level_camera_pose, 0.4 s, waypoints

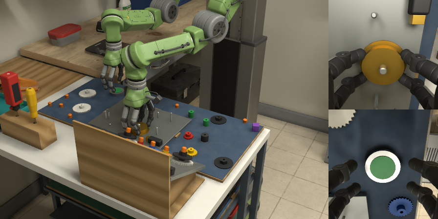R -194 737 1475, 0 100 1, 53 0 85, 66, tips 18 -41 147, 18 41 147, -18 41 147, -18 -41 147. L -92 752 1186, 0 100 0, -53 0 -85, 44, tips 19 29 146, 18 -31 146, -18 -30 146, -18 30 146. Base. Camera 793, 0 50 86, 100 1 0
R452684619500600501553500585066t500500500i500500500m500500500r500500500 L477688546500600500447500415044t500500500i500500500m500500500r500500500 B500500500

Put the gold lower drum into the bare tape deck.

R451690619500600500553500585066t500499499i500500499m500500499r500500499 L478681546500600500446500416063t499510500i500491500m500491500r500510500
